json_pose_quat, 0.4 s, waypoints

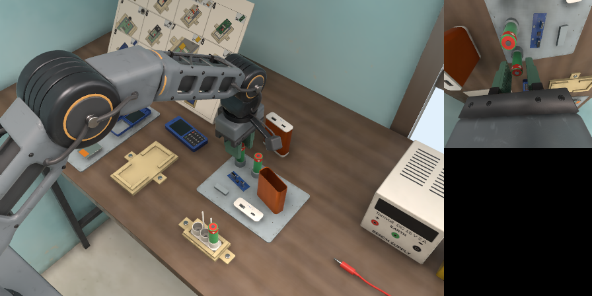R 626 -92 64, 0 0 -100, -100 7 0, 29. Camera 134 -426 732, 52 40 -75, 61 -80 -1
{"arm": {"position": [0.626, -0.092, 0.064], "rotation": [0.001, -0.683, 0.731, -0.002], "gripper": 0.029}}

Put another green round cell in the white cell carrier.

{"arm": {"gripper": 0.011}}
